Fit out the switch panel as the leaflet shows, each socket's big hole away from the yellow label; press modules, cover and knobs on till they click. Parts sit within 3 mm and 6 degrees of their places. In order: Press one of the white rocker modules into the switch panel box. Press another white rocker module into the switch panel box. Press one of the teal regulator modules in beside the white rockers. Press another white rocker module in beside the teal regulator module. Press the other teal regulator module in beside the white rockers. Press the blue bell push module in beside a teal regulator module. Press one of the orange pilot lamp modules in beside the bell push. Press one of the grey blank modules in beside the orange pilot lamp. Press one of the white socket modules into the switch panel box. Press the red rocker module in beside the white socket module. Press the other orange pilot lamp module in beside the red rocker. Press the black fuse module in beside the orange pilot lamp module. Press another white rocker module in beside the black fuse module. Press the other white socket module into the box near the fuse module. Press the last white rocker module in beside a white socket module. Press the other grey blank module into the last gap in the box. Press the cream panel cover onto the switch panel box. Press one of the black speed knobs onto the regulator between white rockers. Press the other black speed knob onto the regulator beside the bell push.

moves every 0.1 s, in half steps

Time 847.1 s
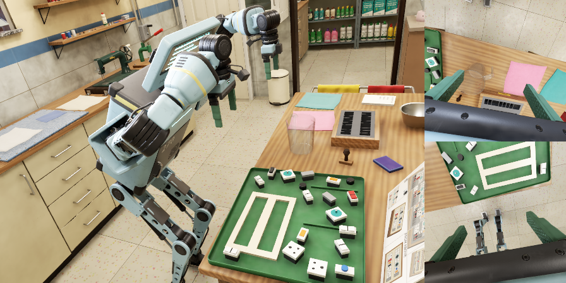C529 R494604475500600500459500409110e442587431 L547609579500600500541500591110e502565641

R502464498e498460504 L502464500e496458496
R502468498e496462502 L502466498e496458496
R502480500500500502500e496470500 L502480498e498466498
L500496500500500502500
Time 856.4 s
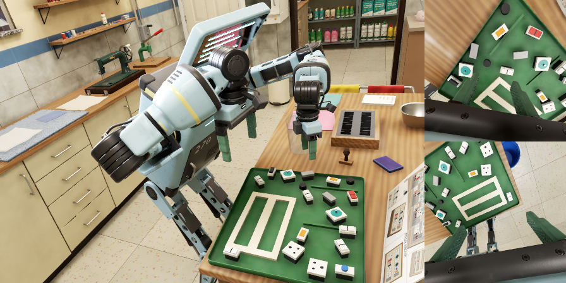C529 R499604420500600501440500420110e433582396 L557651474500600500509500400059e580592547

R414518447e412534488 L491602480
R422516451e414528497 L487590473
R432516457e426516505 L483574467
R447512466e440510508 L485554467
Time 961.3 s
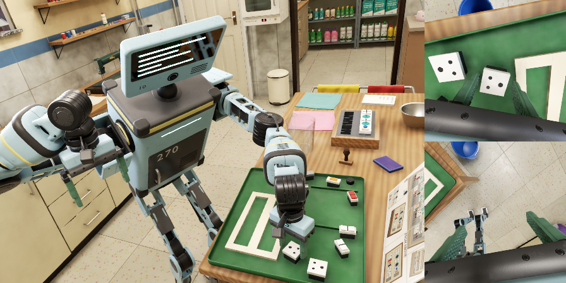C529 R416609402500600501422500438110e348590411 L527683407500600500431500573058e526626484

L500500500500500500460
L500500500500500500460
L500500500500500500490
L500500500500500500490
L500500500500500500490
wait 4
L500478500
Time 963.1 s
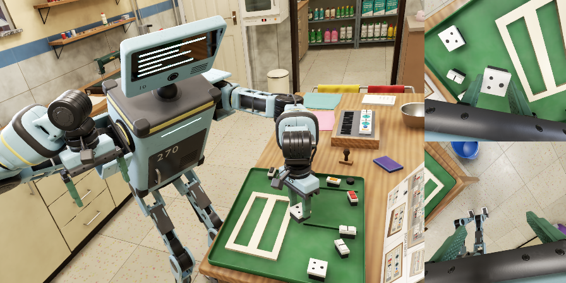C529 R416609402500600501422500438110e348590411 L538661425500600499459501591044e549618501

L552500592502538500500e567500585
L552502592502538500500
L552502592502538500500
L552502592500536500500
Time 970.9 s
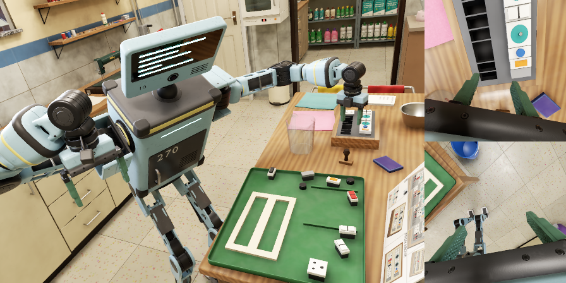C529 R416609402499600501422500438110e348590411 L620666548499600501568501426058e561618596

L466502399500524500500e520506459
L464502398498524500500
L464500398498524500500
L464502398500524500500
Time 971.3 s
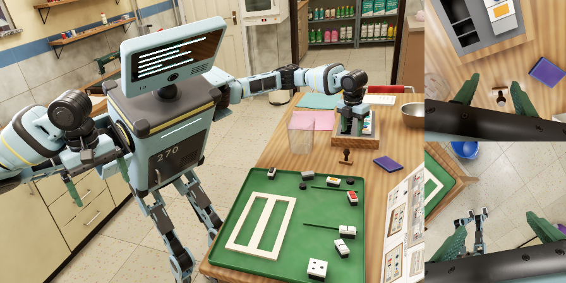C529 R416609402500600501422500438110e348590411 L612666526500600501553501415058e565620586

L464500396500524500500
L466500399500524500500
L466500399500524500500
L464500398500524500500
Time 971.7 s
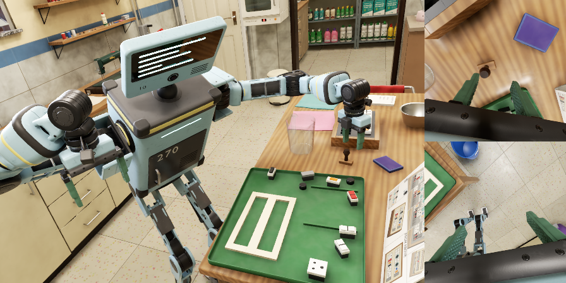C529 R416609402499600501422500438110e348590411 L605666504500600501537501407058e569623571

L464500398500526500500e507502422
L464502398500526500500e503500420
L464502398498524500500e499502416
L464506400498524500500e496504412
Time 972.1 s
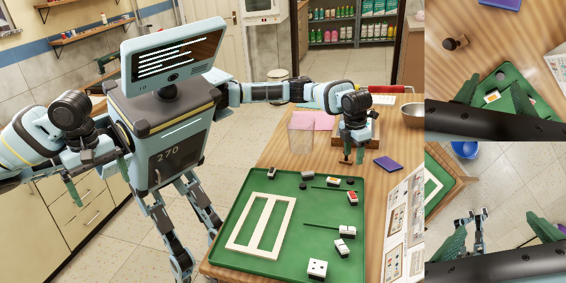C529 R416609402499600501422500438110e348590411 L597667482500600501519501402058e570624553

L466512401500524500500e487506413
L468522407500522498500e483510417
L471530419500520498500e483506427
L479532437500518500500e482508447
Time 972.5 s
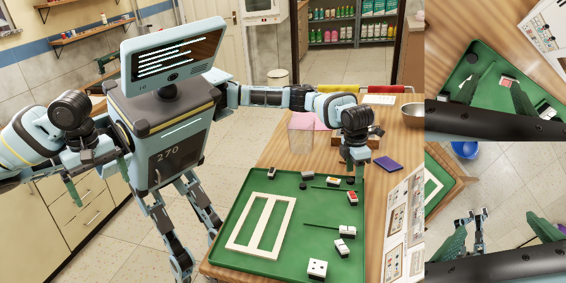C529 R416609402499600501422500438110e348590411 L590671462501600501502501400058e567625535

L484526453498514500500
L489518470498508500500
L493512482500504500500
L496506490
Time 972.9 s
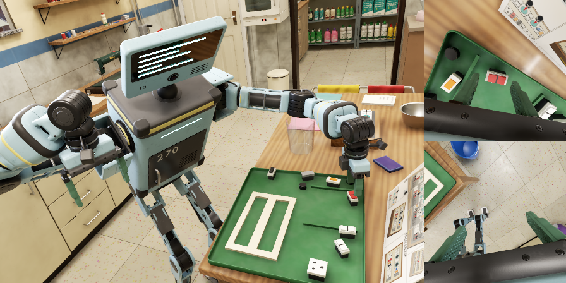C529 R416609402500600501422500438110e348590411 L588675455500600501495501400058e564627528

hold
hold
hold
L496514500498502500500
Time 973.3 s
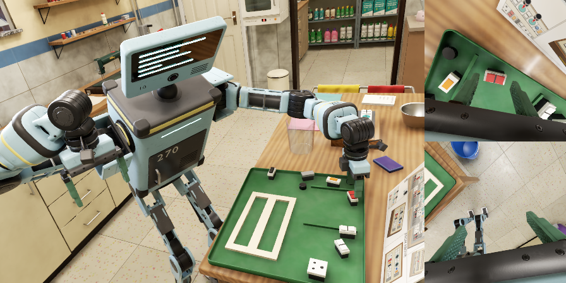C529 R416609402500600501422500438110e348590411 L587676454500600500495500400058e564627528

L494528500498504500500
L496530502
L498526502
L500518500
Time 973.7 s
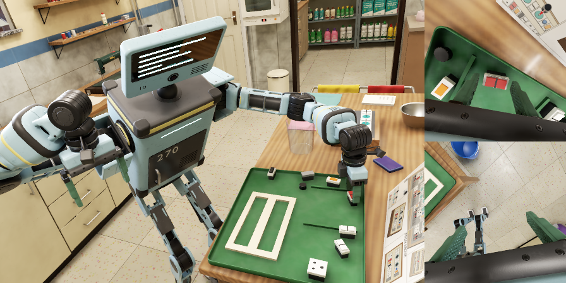C529 R416609402500600501422500438110e348590411 L587682455500600500493500400058e564630529

L500512500
hold
L500502500
L500500500500500500460
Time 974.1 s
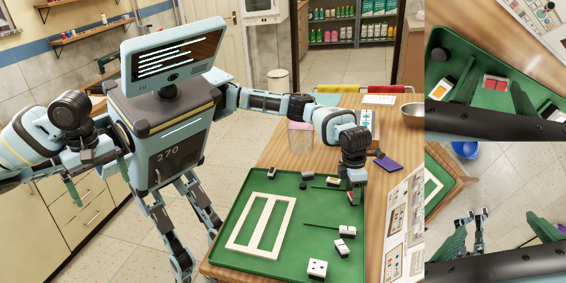C529 R416609402500600501422500438110e348590411 L587683455500600500493500400058e564631529

L500500500500500500460
L500500500500500500460
L500500500500500500460
L500500500500500500490
L500500500500500500490
L500500500500500500490
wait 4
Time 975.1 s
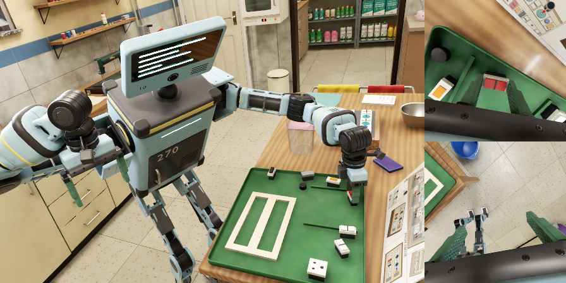C529 R416609402500600501422500438110e348590411 L587683455500600500493500400044e564631529

L500478500
L500452500
L502428506500494500500
L505418518500486500500
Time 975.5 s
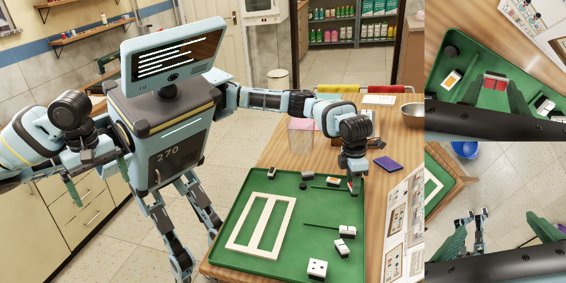C529 R416609402500600501422500438110e348590411 L587672456501600500496500400044e565627529

L516424545500480500500
L527442573502476500500
L532466591502476502500e521484581
L534486597500476502500e519488587
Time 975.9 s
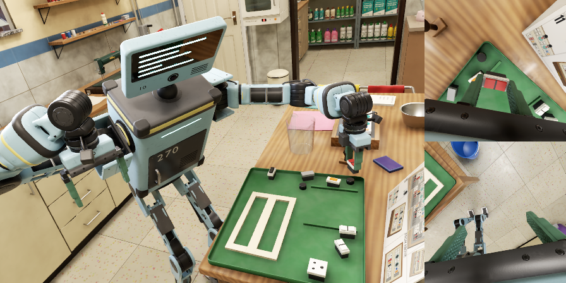C529 R416609402500600501422500438110e348590411 L592661472500600500513500401044e569622541

L536496600500474502500
L536498602500474500500
L536500602500476500500
L536500602500476500500
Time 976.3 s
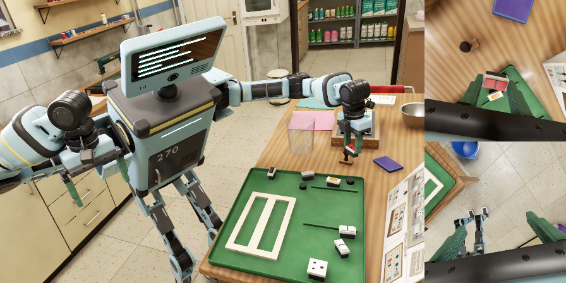C529 R416609402500600501422500438110e348590411 L600661493501600500532499405044e570622561

L536500602502474502500
L536500600502474502500
L536500600500476500500
L536500602500476500500
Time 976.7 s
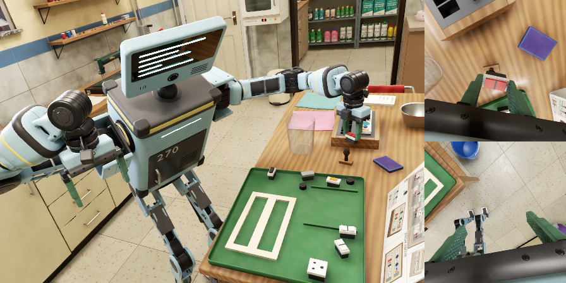C529 R416609402500600501422500438110e348590411 L608661515500600500549500413044e568621577

L536498602500474500500
L536500600502474500500
L536500600500476500500
L536500602500476500500
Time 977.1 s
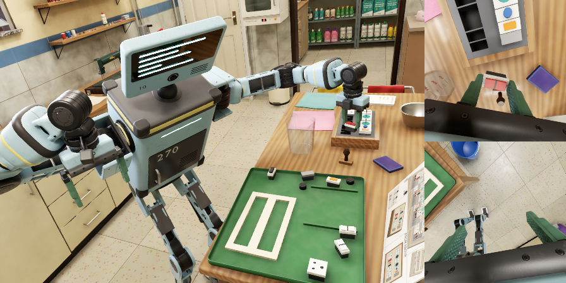C529 R416609402500600501422500438110e348590411 L615661537500600500565500424044e564619590

L536498602500474500500
L536498602500474500500
L536500602502476500500
L536500600502476500500
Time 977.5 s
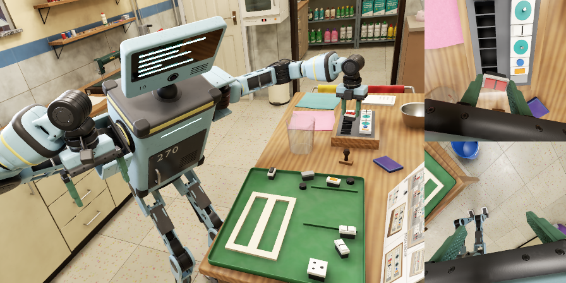C529 R416609402500600501422500438110e348590411 L623661558499600500578501437044e560617599

L534504599500474500500
L534510599500476498500
L530516589500478498500
L527522575502480500500
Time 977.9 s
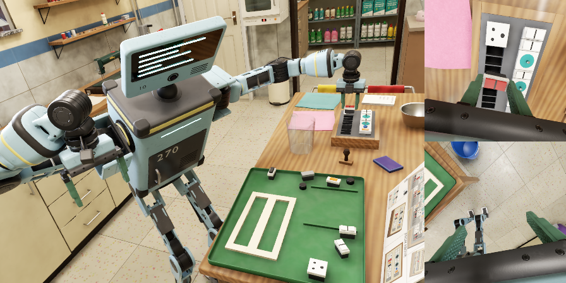C529 R416609402500600501422500438110e348590411 L630663578499600499588500452044e557615603

L522524557502484500500
L514520539500490500500
L509514524500494500500
L505508514500496500500
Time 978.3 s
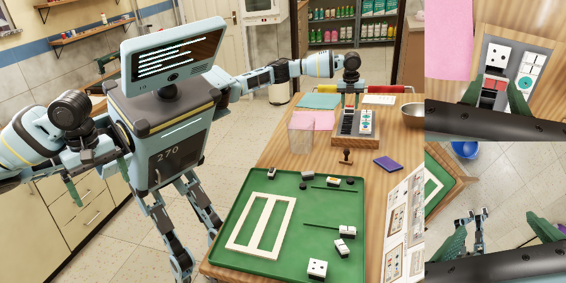C529 R416609402500600501422500438110e348590411 L633667586499600499591501458044e558616602

L502504506
hold
hold
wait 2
L498514502
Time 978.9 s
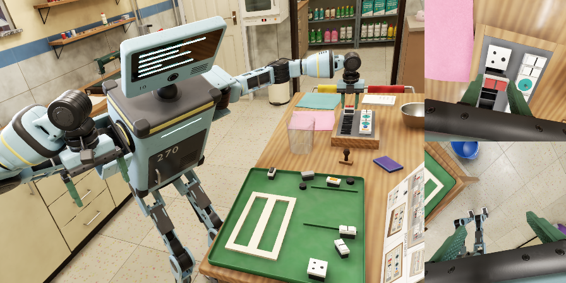C529 R416609402500600501422500438110e348590411 L633668586499600499591500459044e558616602

L498528502502498498500
L498528502
L500516502
L500512502
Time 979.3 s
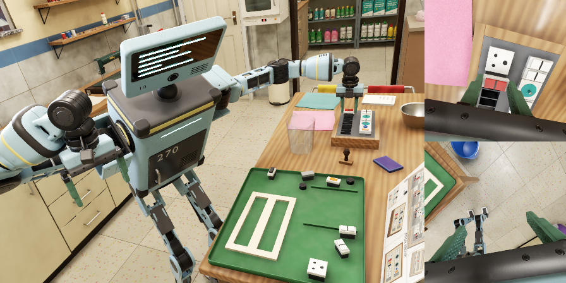C529 R416609402500600501422500438110e348590411 L633672587500600500591500460044e557616603

L500516500
L500522500
L500524500
L500526500
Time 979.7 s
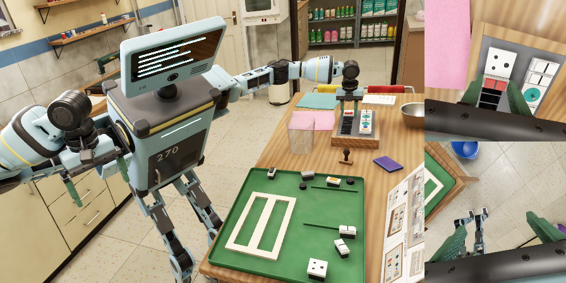C529 R416609402500600501422500438110e348590411 L633677587500600500591500460044e557617603

L500526500
L500526500
L500522500
L500510500
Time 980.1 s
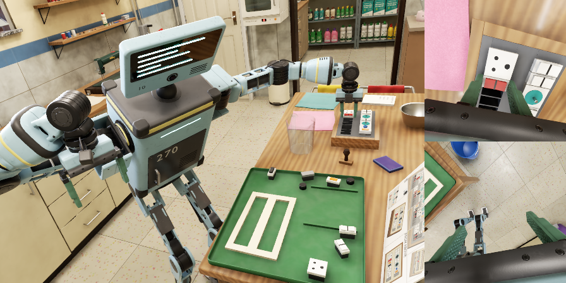C529 R415609402500600501422500438110e348590411 L633678587500600500592500460044e557617602

L500500500
L500498500
hold
hold
L500498500500500500514
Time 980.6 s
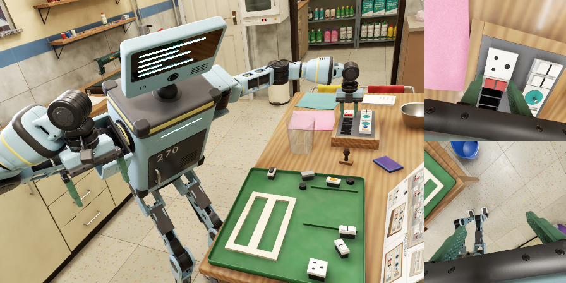C529 R416609402500600501422500438110e348590411 L633678587500600500591500460044e557617603

hold
hold
hold
L500496500
L500476500
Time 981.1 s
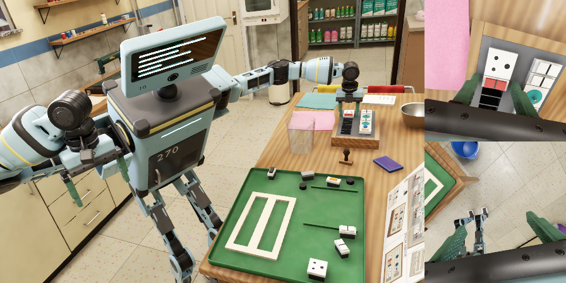C529 R416609402500600501422500438110e348590411 L633677587500600500591500460058e557617603

L498456494500502500500
L483448467
L469454435500504500500
L457472412500504500500
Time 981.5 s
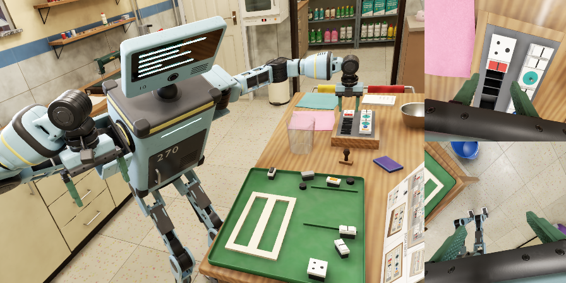C529 R416609402500600501422500438110e348590411 L629668580500600500591500458058e556615605

L452488402500504500500
L450498398500506502500
L450500398498506502500
L448502396498504502500
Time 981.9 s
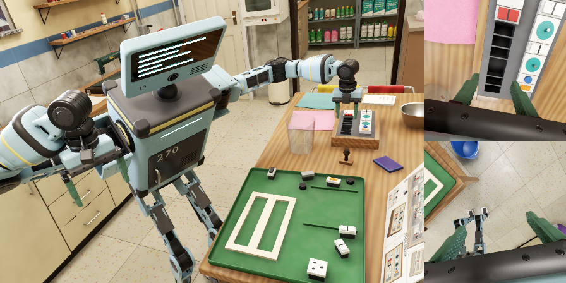C529 R416609402499600501422500438110e348590411 L619666559500600501589500454058e557615604

L448502398498504500500
L448502396498506500500
L450500398
L450500398500504502500
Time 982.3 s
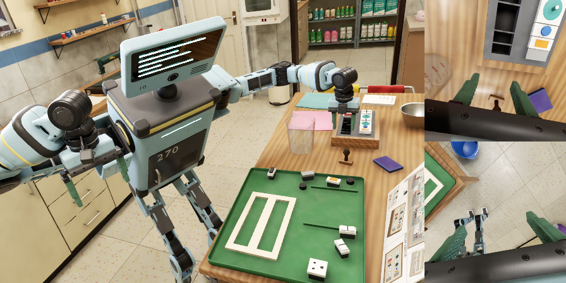C529 R416609402500600501422500438110e348590411 L608666537501600500588500452058e560619597

L450500398500506502500e526516445
L448502396500506500500e524516441
L448500398498504500500
L448502398498504500500
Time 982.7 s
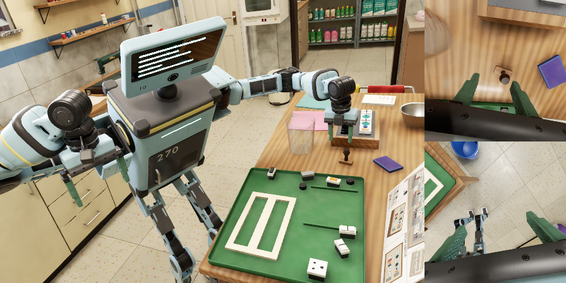C529 R416609402500600501422500438110e348590411 L597666515500600500586500449058e566623584

L450502398500506500500
L450508398500506500500
L450516402
L455524412500504500500
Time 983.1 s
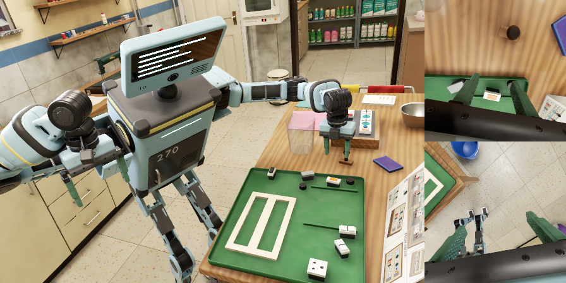C529 R416609402499600501422500438110e348590411 L586668493501600500584500446058e569628567

L463530426e500516438
L472530445498504500500e500510454
L482524461
L487516475
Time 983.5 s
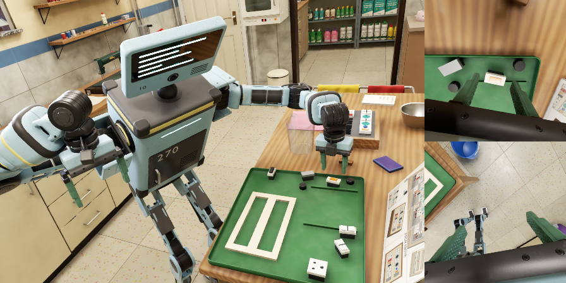C529 R416609402499600501422500438110e348590411 L580674480501600500583500444058e569631556

L493508486500502500500
L496504494
hold
hold
hold
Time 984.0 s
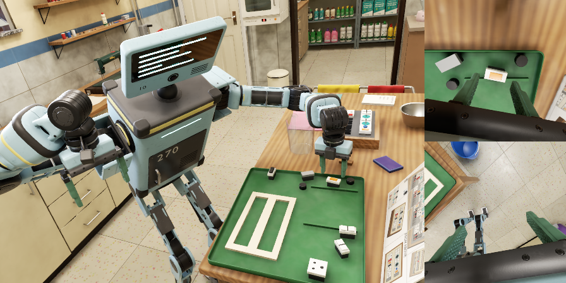C529 R416609402500600501422500438110e348590411 L579675478501600500582500443058e569632554

Le502486502
Le506468504
Le506462506
Le506460504
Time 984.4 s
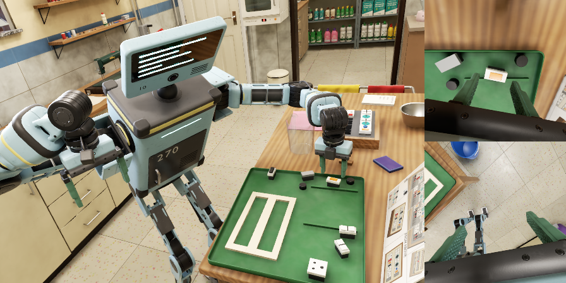C529 R416609402500600501422500438110e348590411 L579675478501600501582500443058e570627555

Le504460502
Le502466502
Le502464498
L500502500e502462498
